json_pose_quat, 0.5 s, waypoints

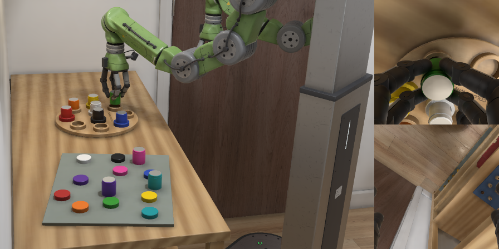R 410 -98 140, 0 0 -100, 0 100 0, 126, tips 18 -74 147, 18 74 147, -18 74 147, -18 -74 147. L 565 237 67, -1 0 -100, -97 24 1, 7, tips 20 10 145, 18 -13 145, -18 -14 146, -18 16 146. Base. Camera -798 1706 802, 54 -75 -39, -80 -60 5
{"right": {"position": [0.410, -0.098, 0.140], "rotation": [0.001, 0.000, -1.000, 0.000], "gripper": 0.126, "thumb": [0.018, -0.074, 0.147], "index": [0.018, 0.074, 0.147], "middle": [-0.018, 0.074, 0.147], "ring": [-0.018, -0.074, 0.147]}, "left": {"position": [0.565, 0.237, 0.067], "rotation": [0.002, 0.617, -0.787, -0.004], "gripper": 0.007, "thumb": [0.020, 0.010, 0.145], "index": [0.018, -0.013, 0.145], "middle": [-0.018, -0.014, 0.146], "ring": [-0.018, 0.016, 0.146]}, "base": [0.000, 0.000, 0.000]}

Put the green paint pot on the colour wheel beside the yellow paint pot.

{"left": {"position": [0.565, 0.240, 0.061], "rotation": [0.000, 0.617, -0.787, -0.001], "gripper": 0.000, "thumb": [0.018, 0.001, 0.140], "index": [0.018, 0.003, 0.138], "middle": [-0.018, 0.004, 0.137], "ring": [-0.018, -0.004, 0.138]}}
